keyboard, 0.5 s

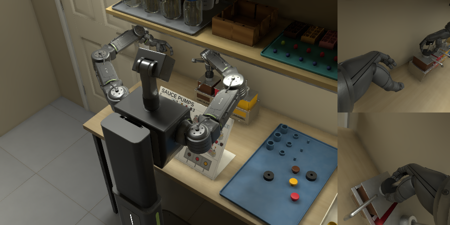R 144 1195 1657, -1 100 -1, 26 1 97, 39, tips 12 14 104, 20 65 105, 6 65 105, -8 34 49, -18 33 44. L -82 1147 1778, 39 76 -51, -80 0 -60, 49, tips 13 -8 104, 20 -70 106, 5 -70 106, -8 -34 55, -18 -33 50. Base. Camera 1391, -4 66 75, 100 6 0

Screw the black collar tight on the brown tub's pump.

R> r1 e13 x15 ring 0 0 -1 little 0 1 -1 L> x1
